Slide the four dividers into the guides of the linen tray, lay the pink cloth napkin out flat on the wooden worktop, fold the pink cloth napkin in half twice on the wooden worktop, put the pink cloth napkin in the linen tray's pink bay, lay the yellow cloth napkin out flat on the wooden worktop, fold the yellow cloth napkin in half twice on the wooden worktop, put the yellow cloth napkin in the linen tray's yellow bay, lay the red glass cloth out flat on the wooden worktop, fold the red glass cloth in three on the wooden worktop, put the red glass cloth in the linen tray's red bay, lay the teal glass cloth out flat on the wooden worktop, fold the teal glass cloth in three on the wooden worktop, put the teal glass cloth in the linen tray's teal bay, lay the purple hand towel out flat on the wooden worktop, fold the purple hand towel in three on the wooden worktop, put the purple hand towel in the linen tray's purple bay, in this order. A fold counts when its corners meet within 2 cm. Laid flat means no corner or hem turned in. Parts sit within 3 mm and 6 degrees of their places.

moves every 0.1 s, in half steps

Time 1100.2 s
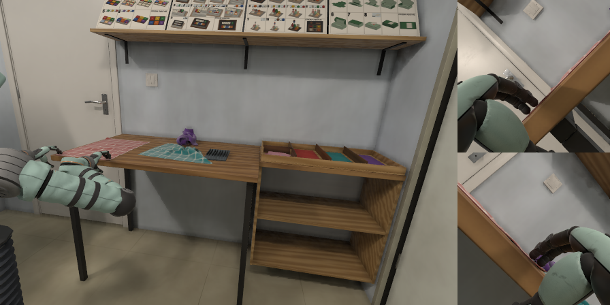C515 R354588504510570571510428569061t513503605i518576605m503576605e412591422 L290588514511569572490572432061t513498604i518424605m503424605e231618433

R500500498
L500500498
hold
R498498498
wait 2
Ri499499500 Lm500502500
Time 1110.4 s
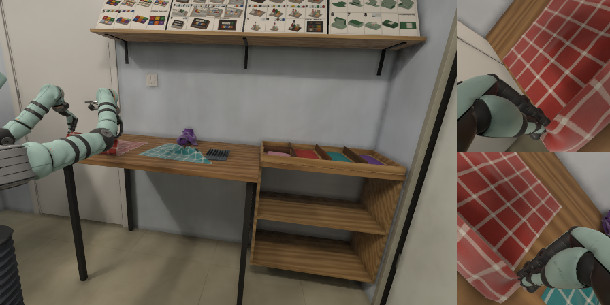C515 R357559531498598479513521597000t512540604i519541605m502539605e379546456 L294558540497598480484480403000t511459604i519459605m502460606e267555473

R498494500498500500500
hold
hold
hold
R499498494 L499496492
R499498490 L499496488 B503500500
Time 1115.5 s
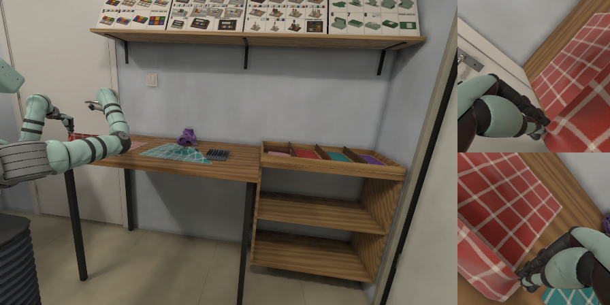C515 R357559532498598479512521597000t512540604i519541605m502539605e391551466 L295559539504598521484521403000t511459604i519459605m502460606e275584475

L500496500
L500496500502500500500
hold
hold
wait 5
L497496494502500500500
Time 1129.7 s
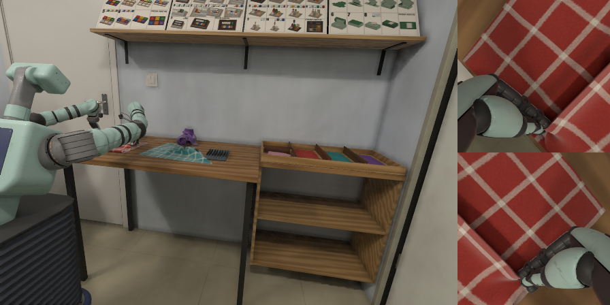C515 R361579569492576435510565575000t511540604i518542605m502540605e390546512 L298579578489576436488435425000t510459604i518460605m505455609e253547532

R502494500514500500500t502493500i500504500m501506500 L502492498514500498500t503509501i500494501m499498498
R502492498518502498500t502497500i501500500m501502500 L500492498518500496500t503506501i500497501m499503497
R500492498520500498500t503491499i500506499m500507500 L500494498520500496500t504512501i499491501m500498497
R502492498520500498500t503495499i499501499m500503500 L500494498520500496500t505508501i499495500m500501497
R502492500520500498500t502490499i499507499m500508501e515520494 L500492500520500496500t504511500i498491499m500494498
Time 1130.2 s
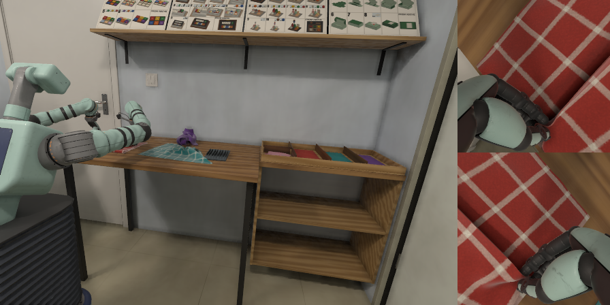C515 R361578570493586449511552585001t513532604i518547605m503545604e398548510 L299579579491586450486449415002t513469604i518453605m503454605e247549532

R500492500522500497500t501494500i500505499 L500492502520500498500t501504500i499494499m500496499
R500490502522500497500t500493501i500510499m501512501 L500490504522500497500t499506500i499489499m500490499
R502486504520500498500t499497501m501510500 L500486504520500496500t498502500m500491500
R503480506520500498500t499493501i499511499m501514499 L501480506520500496500t499507500i499488499m500486500
R503478506520500498500t499496500i499507499m500509499 L499476506520500498500t499504500i500493500
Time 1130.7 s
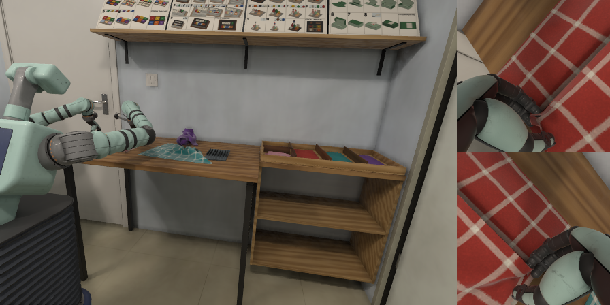C515 R362576572496594467512533594023t513523605i518559604m504559605e403551507 L299576582495594467485467407023t513476605i516439604m503442603e241551531

R500474500520500498500t500493500i499509499m500511499 L498474502520498498500t500508500i500491499m500488500
R500470496520502498500i500506500 L498470498522498495500i501499501m500497501
R501468494520502498500t500494500i500506501m500507500 L497468494522498495500t500506500e487508495
R499468490520502498500t500495500i500504501m500505500 L497468492520498498500t500505500i501502501m500502501
R499472490516502498500i500502501m499503500 L499470492516500498500m500501501
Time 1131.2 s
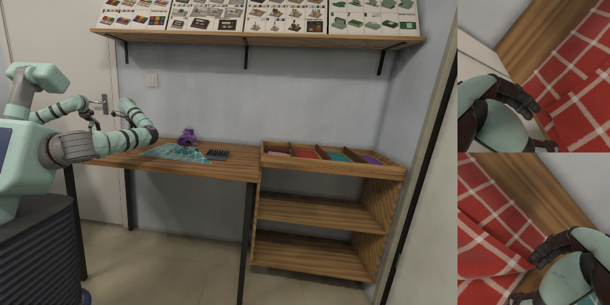C515 R362569573498599486514514598043t513515605i517571604m504571604e407550505 L299569582498599487486487402038t513485605i517435605m503434605e236551530

R501478494512502499500i501499501m499500501 L499478492510500499500
R502486496506500499500i501497501m500496501
Ri500495501m500494501 L500494498502500500500
Ri500496500
Ri500497500m500497500
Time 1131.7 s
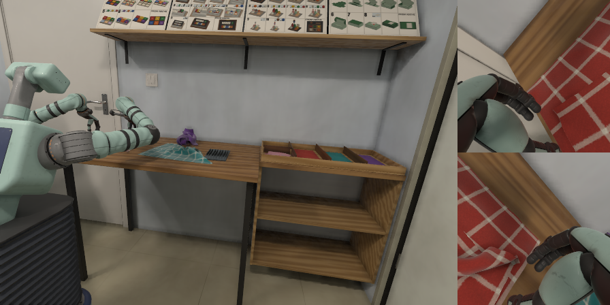C515 R362566572499600491514509599041t513513605i518567606m503567605e409549504 L299566582498600492486492401039t513487605i518435605m503435605e235550530

hold
hold
R498496500
hold
R500496498
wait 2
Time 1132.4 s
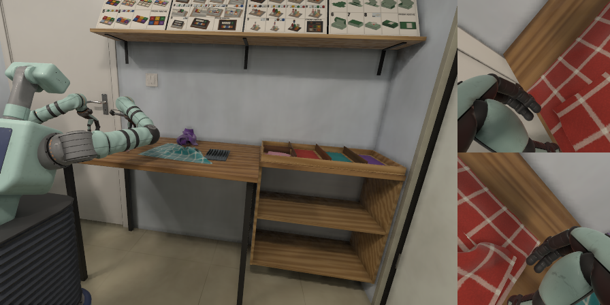C515 R362566573499600491514509599040t513513605i518565605m503566605e408549504 L298566582498600492486492401039t513487605i518435605m503435605e235550530

R498502496506500499500i500499500 L502502496506500499500
R496506497512500499500 L503506496512500499500t500499500
R498510496518500498500t500504500i500497500m500498500 L505508493518500498500i500501500m500501500
R496512497524500497500t500501500i500499500 L507510493524500495500
R494514497526500497500t500505500i500497500 L507512493526500495500t500495499i500502500m500502499
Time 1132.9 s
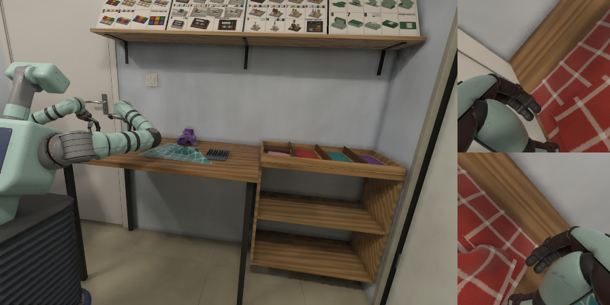C515 R361569573500600505514495599036t513515605i518563606m503564605e411553502 L300569582500600505485505401038t513486605i518435605m503435605e232555528

R494514499526500495500t500500499i500499500 L507512493526500497500t500498500m500502500
R496514498526500495500t500500499i500500499 L507514493526500497500t500495499i500503500m500502500
R496516497526500497500t500499500i500501500 L505514493524500495500t500501500i500500501m500500501
R498516496520500498500 L503514494518500496500
R498516496512500499500 L503514494512500499500i500499500
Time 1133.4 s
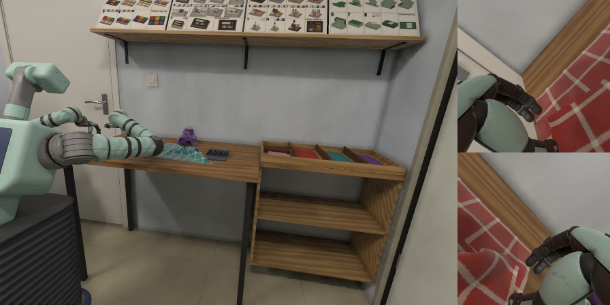C515 R360574573504596527514472595035t513516604i518563605m503564605e415561499 L302573581504596527486527405034t513483604i518437606m503437606e228562526

R498516496508500499500 L501516494508500499500
R498514496508500499500 L501514494508500499500
R499512494508500499500 L499512494508500499500
R500508496 L500510496
R500504498502500500500 L498504498502500500500
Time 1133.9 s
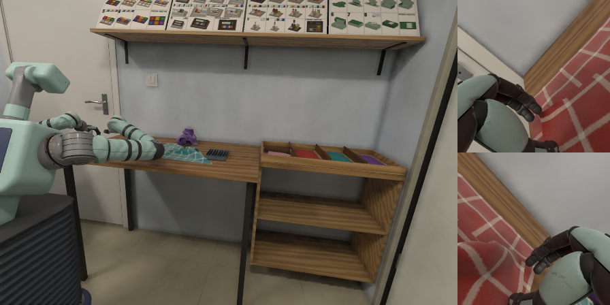C515 R360578573505594534514466593035t513516604i518563605m503564605e416565497 L302577581505594533486534407035t513484604i518437605m503436606e227566525

hold
hold
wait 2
L502498496
R500498496
L500498498
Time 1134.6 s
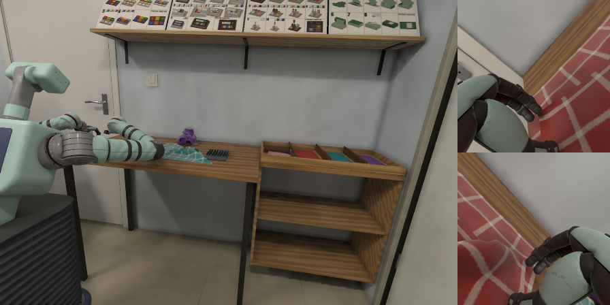C515 R360578573505594534514466593035t513516604i518563605m503564605e416565497 L302578580505594534486534407035t513484604i518437605m503436606e227567525

R500498498 L500498498
L500498498
R500498498 L500500498
R500498498
R500498498
L500498498
R500498498
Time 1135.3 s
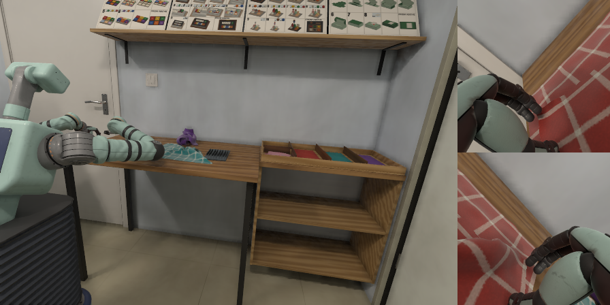C515 R360579573505594534514466593035t513516604i518563605m503564605e416566497 L302579581505594534486534407035t513484604i518437605m503436606e227567525

Rt500499500
hold
R500498498
hold
R499498494 L499496494
R501498490 L495498491
R502498486 L493498489
R502498484 L493498489
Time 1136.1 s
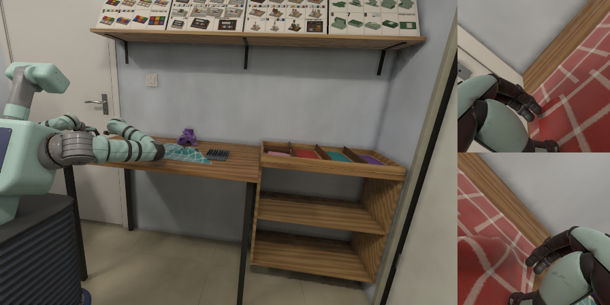C515 R360579571505594534514466593034t513516604i518563605m503564605e417566496 L301579579505594534486534407035t513484604i518437605m503436606e226567524

R502498484 L493498489t500501501
R502498486t500498500 L492498487
R502498486 L492498487t499502501
R502498486t499497501 L493498489
R502498486 L493498489t498504500
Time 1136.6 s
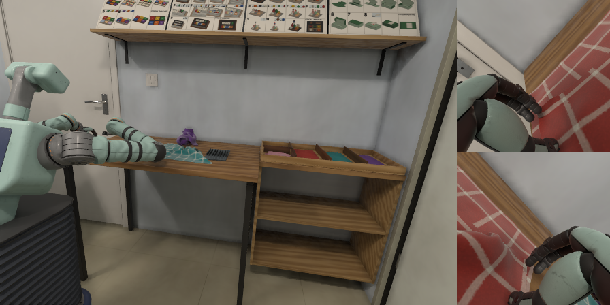C515 R361579568505594534514466593034t514517604i518563605m503564605e418566495 L299579577505594534487534407033t514482605i518437605m503436606e223567523

R502498484 L493498489
R501498488t498496500 L495498491t498505500
R501498494t498495500
hold
Rt498495500 Lt498505500
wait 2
L498498498
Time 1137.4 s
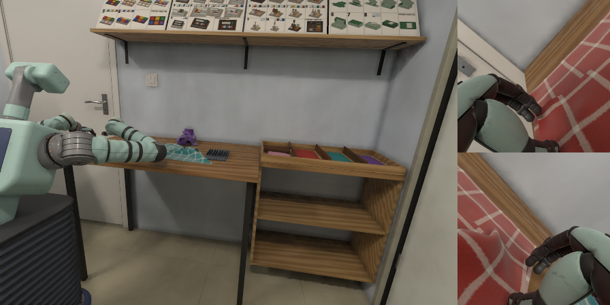C515 R361579566505594534514466593035t513516604i518563605m503564605e419566494 L298579575505594534487534407035t513484604i518437605m503436606e222567522

R502498496t497496500 L496498497
R505498495 L496498497t498504500
R505498495 L494498499
R505498495 L494498499
R505498495 L494498499
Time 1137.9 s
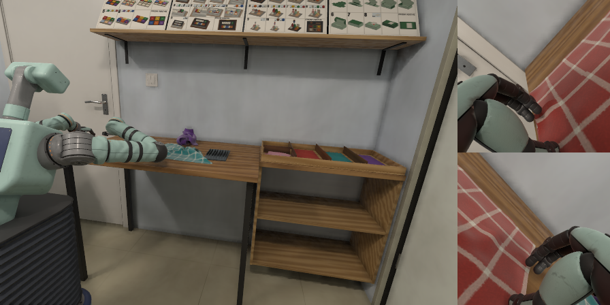C515 R362579565505594534514466593036t512515604i518563605m503564605e420566493 L297579575505594534486534407036t513485604i518437605m503436606e221567522

L496498498
R502498498 Lt497503500
L498498498
Lt497503501
Lt497502501
Rt498498500
Lt496503500
Lt496503500
R500492498 L498494500t496502500i500501500m500501500
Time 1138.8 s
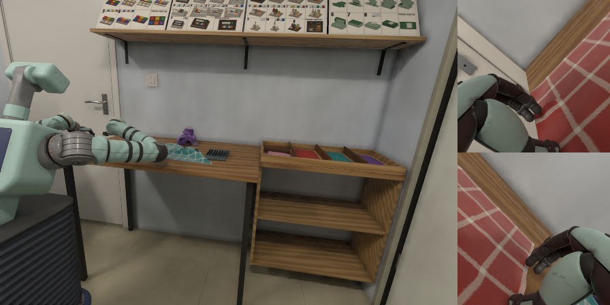C515 R363579565505594534514466593036t513515604i518563605m503564605e421566493 L296579575505594534487534407036t513485605i518437605m503436606e220567522

R498484498 L500484500
R496476498t500500501 L502476502t499499499
R492472497500498500500t501502500 L506474503500504500500t502498499i500501500
R486476498498494500500 L513476508500514500500t503496499m500501499
R478482499494492499500t501501500 L522482515502524500500t502491499i500505500m500503499
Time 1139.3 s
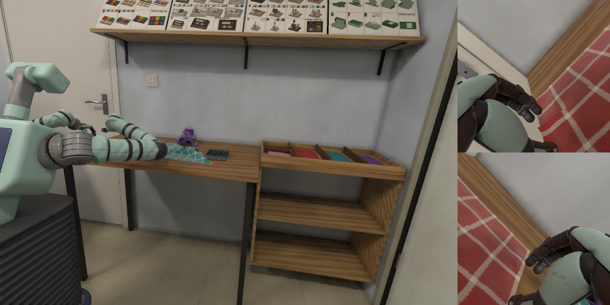C515 R361574565504594533512467593036t512515605i518563605m503564605e420563494 L298574576506594533482534408033t512484604i518438605m503438605e221565523

R470486500492490499500i500501500 L525488523502530500500t501497500i500503500m500503500
R468490498492488499500 L525490527500532500500t501496500i500503500m500503500
R468492498492488501500m500501500 L527490527500534500500t500501500m500501500
R468492498492488501500 L530490529502534498500t500498500i500502500m500501500
R470492500492488501500t500499500i500501500 L530490529502534498500t500493499i500506499m500503500
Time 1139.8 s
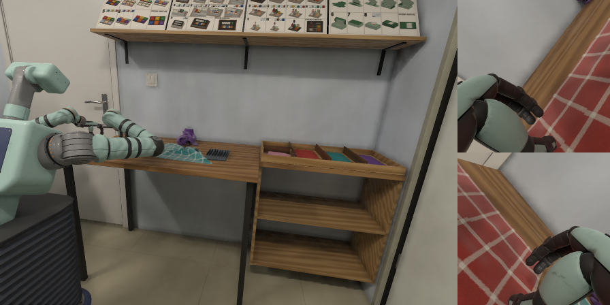C515 R353572565502596527503473596037t512515605i518564605m503564605e415561499 L305572583514594530458534416025t513479604i518442605m503441605e224564524

R468492500492488501500 L531492526502534498500t500500501i501500500m500501500
R468492500492488499500m500501500 L533494526502532498500t500497500i500503500m500502500
R468494500492488499500 L533496526502532500500t500501501i500500501m500502500
R468498500492488501500 L537498522502532500500t500497500i500501500m500501500
R465500496494488501500 L538500518502530498500t501491497i500506498m500504499
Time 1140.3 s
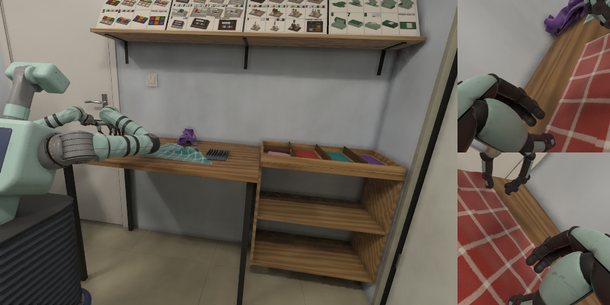C515 R343571565499598518490482598039t512514605i518565605m503565605e409559503 L315571591524594524432534435019t513476604i518445605m503444605e231564527

R465502496498490500500 L540502515500528498500t499500500i500501500m500502500
R465504496500490500500 L542506513500526500500t500503501
R467506496500490500500 L542508511502526500500i500497501
R467506496498490500500 L541508509502526500500
R469506496498490500500 L539508505500524500500
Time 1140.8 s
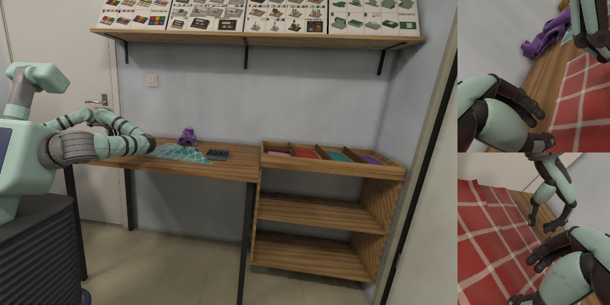C515 R335573565498599516482484597039t512514605i518565605m503565605e403560506 L326574595530594517419535453017t513476605i518446605m503446605e245564530

R475508497500492500500 L533508504500522500500
R481512496500494502500 L525510503502516500500
R488514497 L516514502
R492514497 L508514499
R496512497 L502512496
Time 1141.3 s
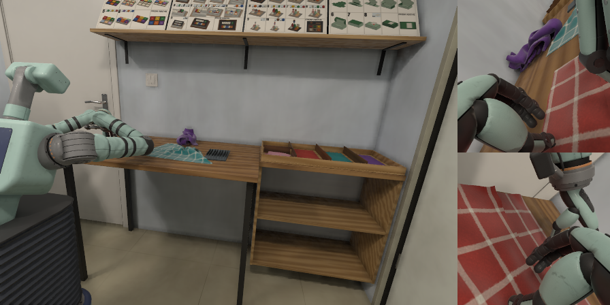C515 R329578565497599515476484596039t512514605i518565605m503565605e400563507 L333578597532594513413535465018t513476605i518445605m503446605e253565531

R498506498 L500506496
hold
R500498498
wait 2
L500498496
hold
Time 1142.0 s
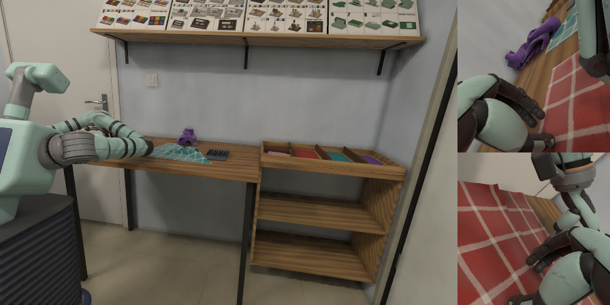C515 R329579565496599515476484596039t512514605i518565605m503565605e400564507 L333579597532594513413535465018t513476605i518445605m503446605e253565530

R500498498 L500498498
R500500498 L500498498
L500500496
R500498496
R500500498
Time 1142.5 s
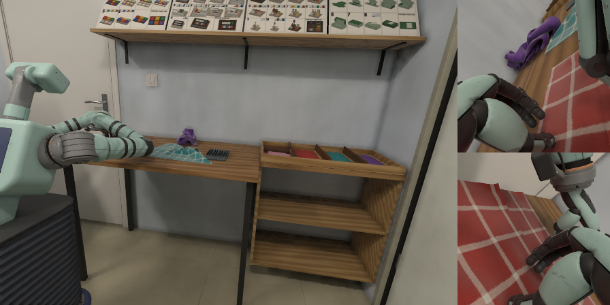C515 R329579565496599515476484596039t512514605i518565605m503565605e400565507 L333580597532594514413535465017t513475605i518445605m503446605e253566530

hold
Lt500501500
R500498498
hold
R502500498
Rt501499500
hold
R500500498 Lt500501500
hold
Lt500502500
hold
L500500498
Rt500498499 L500502498
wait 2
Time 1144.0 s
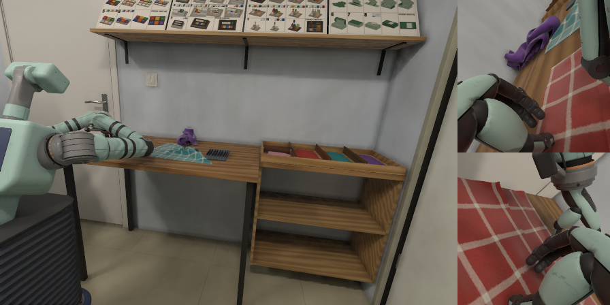C515 R329580565497599515476485596039t513514604i518565605m503565605e400565506 L333580597532594514413535465017t513475604i518445605m503446605e253566530

R500498498t500498500 L502502498
Lt500503501
Rt500498501
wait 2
R500498496 L500504498t500504501
R499498490
R498498484
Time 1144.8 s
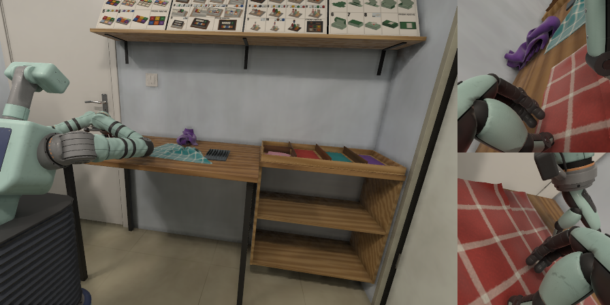C515 R329580563497599515476484596039t512513604i518565605m503565605e401565506 L333580596532594514413535465016t513475604i518445605m503446605e253566530

R498498484 Lt500505502
R498498484
R498498484
R498498484t501498501 L502504498
R498498484 Lt500506501
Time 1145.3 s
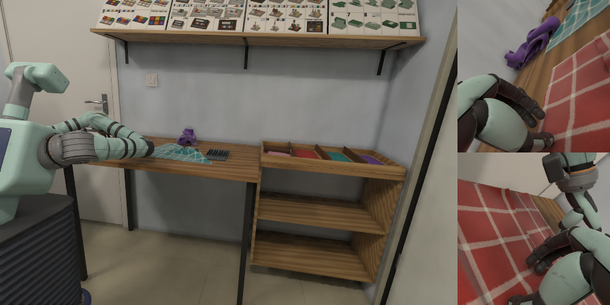C515 R328580559497599515476484596039t512514605i518565605m503565605e401565506 L333580596532594514413535465016t512475605i518445605m503446605e253566530

R499500488 L500502500
R499498494
Rt501497500
Lt500506500
Rt501497500
hold
Rt501497499
R499498494 L500502496
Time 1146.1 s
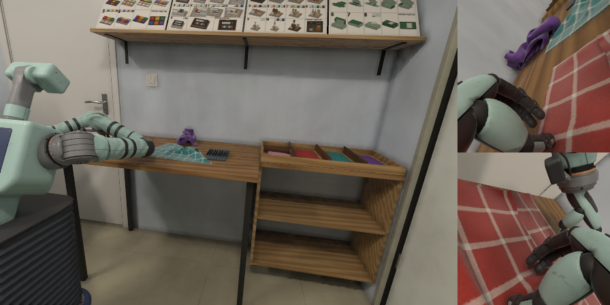C515 R328580558497599515476485596039t513513605i518565605m503565605e402565506 L333580597532594513413535465017t513476604i518445605m503446605e253566530

R499498488
R498498484t500498500 L500504498
R498498482
R498498484
R498500484 L500502498t500506502
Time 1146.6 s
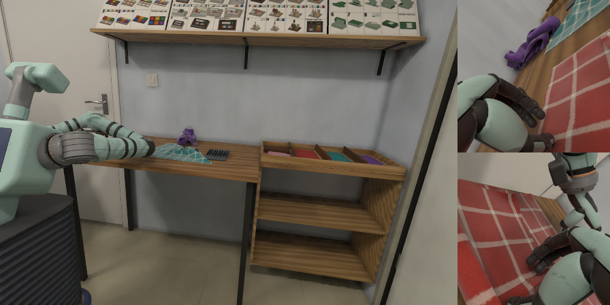C515 R328580555496599515476484596041t513512604i518565605m503565605e402565506 L333580597532594514413535465017t513476604i518445605m503446605e253566530

R496500484t499500501
R496500484 L500504498
R498498486
hold
R500500498t501497500 L500504498
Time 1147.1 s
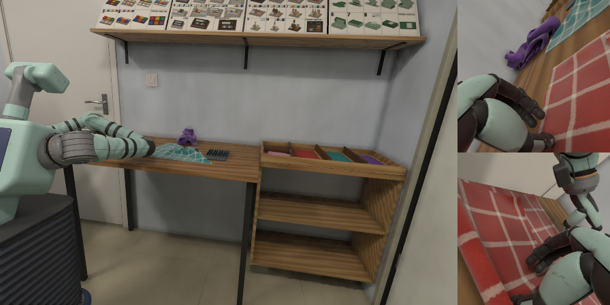C515 R327580552497599515476484596038t512514605i518565605m503565605e403564505 L333580596532594514413535465017t512475605i518445605m503446605e253566530

hold
Rt501497500
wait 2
R500492500t501496500 L500496498t500507500
R500482502t502496500 L500488498
R500474504t501498500 L498480496
R502470504t500501500 L493474495t500501500i500499500m500499500
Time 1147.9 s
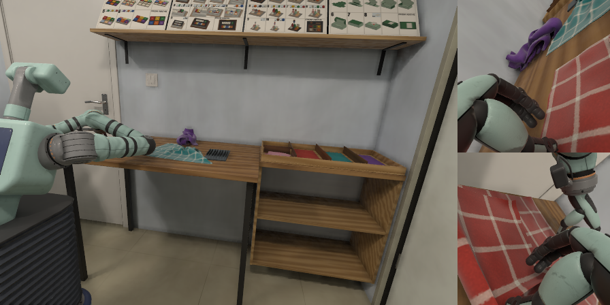C515 R327577553496599515476485596042t513511605i518565605m503565605e403562506 L333578597532594513413535465023t512481605i518445605m503446605e253565531

R509472505500504498500t499502500 L487476492498494502500t500496500
R515476510498506498500t499502500 L480482488497484504500t500497500i500497500m500497500
R524484515496508500500 L472486485495478507500
R530490517496512500500 L468490482493474509500t500501500i500497500m500497500
R532494516496512498500 L463490480493472509500t500502500m500497500
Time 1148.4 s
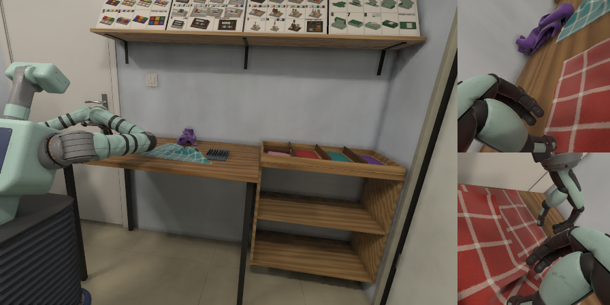C515 R333573557498599512484488598040t513513605i518565605m503565605e404558506 L326574593524596515419528448025t512479605i518442605m503442605e245562530

R534494516496512498500 L461488478493470509500
R532494514496512500500 L461490478491470509500t500503500i500497500m500497500
R534492516496512500500 L461490478491472509500t500502500i500498500m500499500
R534492516496512498500 L461492478491472511500t500504500i500496500m500497500
R532494516496512498500 L463494478491472511500t500502500i500499500m500499500
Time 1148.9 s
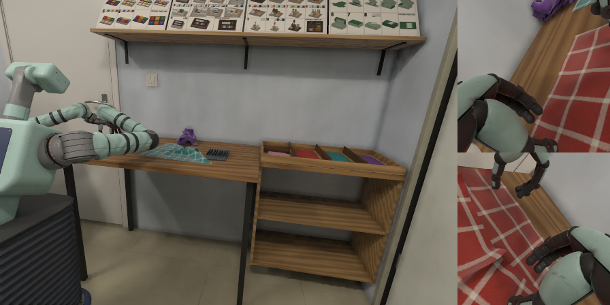C515 R343571562500600508495492600040t513513605i518565605m503565605e407555504 L315572588511599513435517426032t512483605i518438605m503439605e235557529

R530498517496512498500 L467494480491472507500t500503500i500497500m500497500
R530500517496510498500 L474496481493470505500t500501500i500499500
R528502515496510500500 L478500481492470503500t501502500i500498500m500498500
R526502515496510500500 L478502481492470503500
R524502515496510500500 L478502481493470505500m500499500
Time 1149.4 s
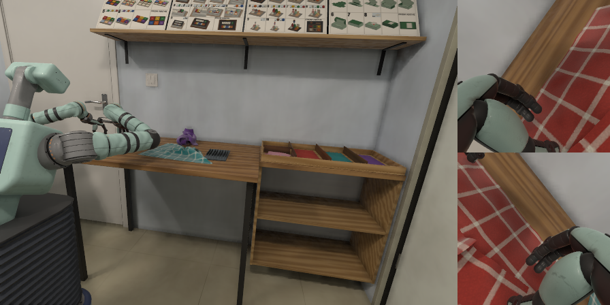C515 R351572567500600503505497600040t513513605i518565605m503565605e409554504 L307573583505600508459509409037t513485605i518436605m503436605e230553528

R524502513496510500500 L478502481491470505500t500501500i500499500m500499500
R524504513498510500500 L478502483490470503500m500499500
R524504513498510498500 L478500485492470503500t500501500i500499500m500499500
R519500510498508498500 L482500486494476503500
R515498508498506500500 L486498488496484502500
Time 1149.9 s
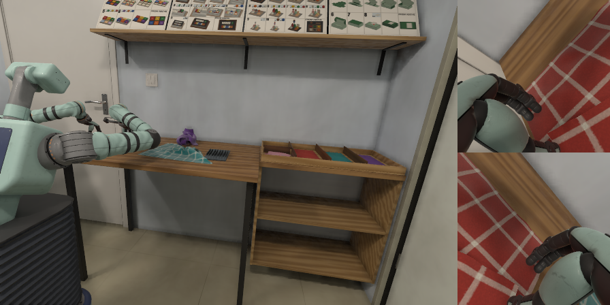C515 R357574570501600500513500599040t513513605i518565605m503565605e410554503 L301574579501600502483502401039t513486605i518435605m503435605e229548528

L491498491498492502500
hold
hold
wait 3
L502498498
hold
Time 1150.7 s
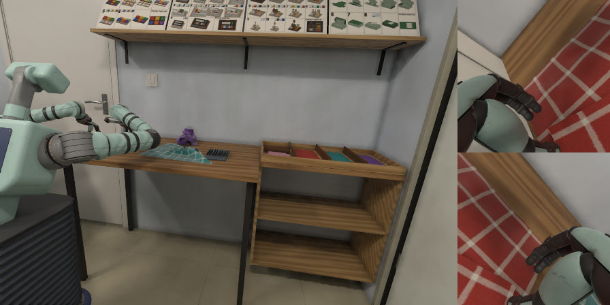C515 R357574571500600500514500599040t513513605i518565605m503565605e410554503 L301574579500600501485501401039t513486605i518435605m503435605e229547527

hold
L500496496
hold
R500496498500502500500t500501500i500499500 L500496498498498500500
R502500500500506500500i499500500 L500500502498494500500
R502504500500510500500t500502500i500499500m500498500 L501504506500490500500t500499500i500501500m500501500
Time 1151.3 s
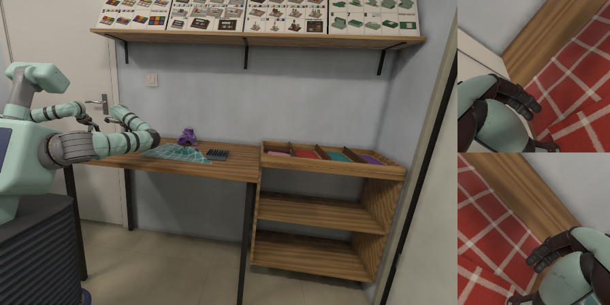C515 R357574571500600500515500599039t513513605i518565605m503565605e409554503 L301574579500600500487500401039t513486605i518435605m503435605e229547528

R502506502498516500500t500505500i500497500 L499508508498484500500
R504508502498522500500t500502500i500498500 L499508508498480500500i500502500m500502500
R504510500498524500500t500504500i500497500m500499500 L499508508498476500500t500499500
R502510500498522500500t500499500i500501500m500499500 L499510508498478500500
R500510500500514500500t500499500i500501500 L500510504498486500500
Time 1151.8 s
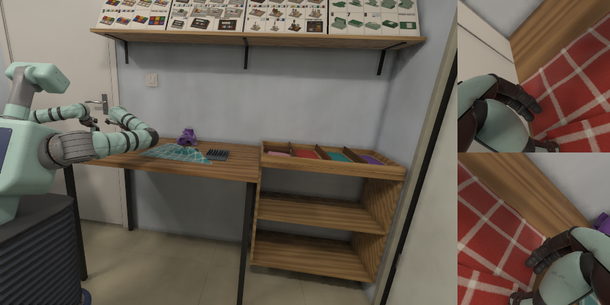C515 R359578572500600498535502594033t513517605i518562605m503563605e407553505 L300578582500600498506498400036t513485605i518437605m503437605e234547529

R500510498500506500500t500499500i500501500 L500510502500492500500
R500508496 L500508500
R500506496 L500506498
hold
R500500498 L500498498
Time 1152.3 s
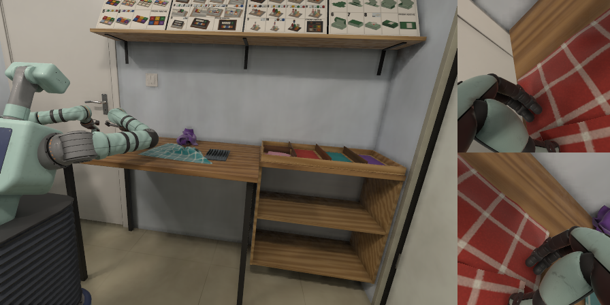C515 R358580572500600498537502593034t513516605i518563605m503563605e407554505 L300580582500600498510498400036t513485605i518437605m503437605e234548529

hold
hold
hold
L500498498
R500500498 L500500498
R500502498 L500502496
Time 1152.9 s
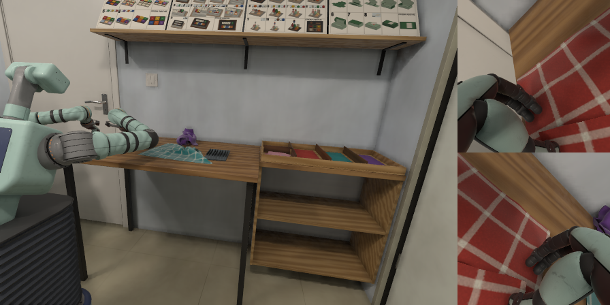C515 R359581572500600498537502593034t513516605i518563605m503563605e407554505 L300581583500600498509498400036t513485605i518437605m503437605e234548529

R500502496 L500502496
R500502496 L500504498
R500502498
L500502498
hold
R500504498
R500502498 Lt499500500
Lt499500499
Li499500500
Rm500501501
